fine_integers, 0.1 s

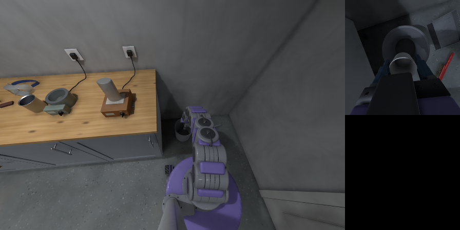R 641 -42 417, 31 -2 -95, -6 -100 0, 67. Base. Head -4 58. Camera 43 136 1545, 53 -4 -85, -7 -100 0
64104,-4204,41742,30929,-999,5000,6722,0,0,0,-691,10125

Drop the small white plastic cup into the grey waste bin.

64147,-4214,41729,30928,-1002,5003,6530,20,3,-2,-695,10123
